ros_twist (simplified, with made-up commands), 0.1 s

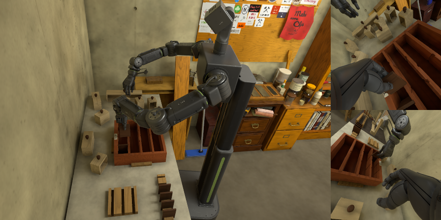R 526 -164 230, 0 0 -100, 36 93 1, 30, tips 13 18 105, 20 61 105, 5 61 105, -8 34 55, -18 33 50. L 522 94 153, -13 36 -92, -24 89 38, 3, tips 13 -30 105, 21 -45 106, 5 -47 105, -9 -36 47, -18 -35 43. Base. Camera 338 1079 1068, -3 -79 -61, -100 -2 9

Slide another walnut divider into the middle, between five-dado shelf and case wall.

right_twist: {linear: {x: 0.000, y: 0.000, z: 0.000}, angular: {x: 0.00, y: 0.00, z: 0.00}}
right_gripper: {position: 0.030}
right_thumb: {thumb_x: 0.000, thumb_y: 0.000, thumb_z: 0.000}
right_index: {index_x: 0.000, index_y: 0.000, index_z: 0.000}
right_middle: {middle_x: 0.000, middle_y: 0.000, middle_z: 0.000}
right_ring: {ring_x: 0.000, ring_y: 0.000, ring_z: 0.000}
right_little: {little_x: 0.000, little_y: 0.000, little_z: 0.000}
left_twist: {linear: {x: 0.031, y: -0.033, z: -0.014}, angular: {x: 0.05, y: -0.01, z: -0.02}}
left_gripper: {position: 0.000}
left_thumb: {thumb_x: 0.000, thumb_y: 0.000, thumb_z: 0.000}
left_index: {index_x: 0.000, index_y: 0.000, index_z: 0.000}
left_middle: {middle_x: 0.000, middle_y: 0.000, middle_z: 0.000}
left_ring: {ring_x: 0.000, ring_y: 0.000, ring_z: 0.000}
left_little: {little_x: 0.000, little_y: 0.000, little_z: 0.000}
cmd_vel: {linear: {x: 0.000, y: 0.000}, angular: {z: 0.00}}
